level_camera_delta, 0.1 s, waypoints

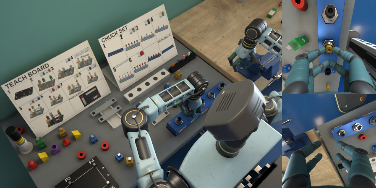R 466 928 817, 0 100 0, -95 0 -30, 35, tips 19 -26 131, 19 26 131, -19 25 131, -19 -26 130. L 223 1032 625, 0 100 0, 67 0 -74, 14, tips 19 15 131, 19 -15 131, -19 -7 128, -19 7 128. Base. Camera 1119, 0 82 57, 100 0 0

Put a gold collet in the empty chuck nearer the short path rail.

R500500500501500500505t500498500i500503500m500502500r500497500 L500499500500500500509t500507500i500492500m500491500r500508500 B500501500
